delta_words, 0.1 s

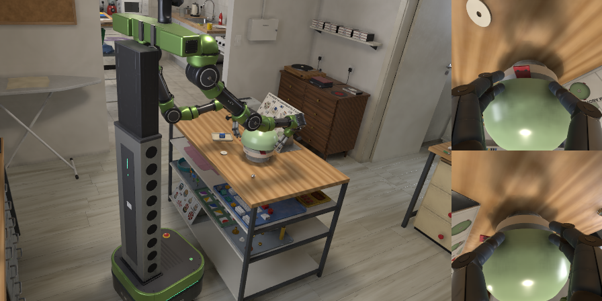R 407 964 1962, -41 90 15, -35 0 -94, 72, tips 0 -45 146, 12 44 147, -12 44 147. L 187 964 2077, 36 90 -25, 57 0 82, 72, tips 0 45 146, 12 -44 147, -12 -44 147. Base. Camera 1093, 4 47 88, 100 -9 0

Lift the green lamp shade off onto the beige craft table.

R left 8 up 1 away 4 open 1t500500500i500500500m500500500 L right 7 near 4 open 1t500500500i500500500m500500500 B500500500
